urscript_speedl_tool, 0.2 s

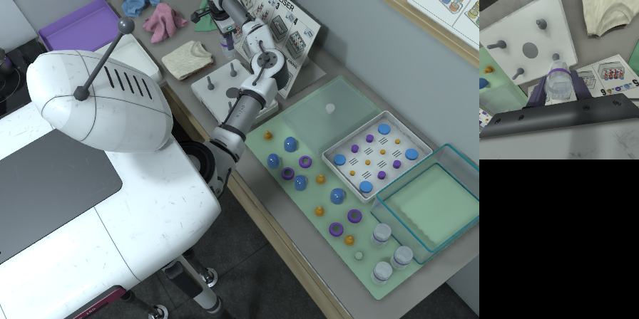R -175 1056 1078, 0 100 1, -42 -1 91, 45. Base. Camera 1261, -11 86 50, 99 12 0

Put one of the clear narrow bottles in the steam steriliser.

speedl(in_tool([0.022, -0.049, 0.100, 0.00, 0.00, 0.00]), a=5)
rq_move(175)
set_base([0.000, 0.000, 0.00])
